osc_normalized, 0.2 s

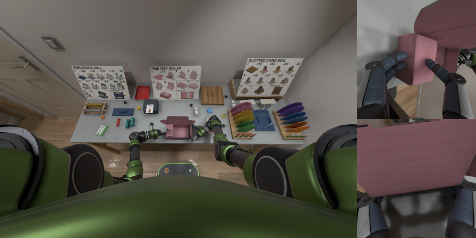R 417 -73 22, 10 87 -48, 99 -10 3, 106, tips 0 -64 146, 12 61 147, -12 58 149. L 412 94 68, 39 -67 -63, -1 -69 72, 38, tips 0 27 145, 12 -28 146, -12 -30 147. Base. Head 0 64. Camera 94 0 951, 43 0 -90, 0 -100 0

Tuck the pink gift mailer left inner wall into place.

[0.000, 0.000, 0.000, 0.000, 0.000, 0.000, -0.45, 0.000, -0.010, 0.000, 0.000, 0.009, 0.000, 0.000, 0.012, -0.001, 0.000, -0.016, -0.012, 0.135, -0.020, 0.020, 0.45, 0.000, -0.014, -0.005, 0.000, 0.012, -0.004, 0.000, 0.011, -0.006, 0.000, 0.000, 0.000, 0.000, 0.000]
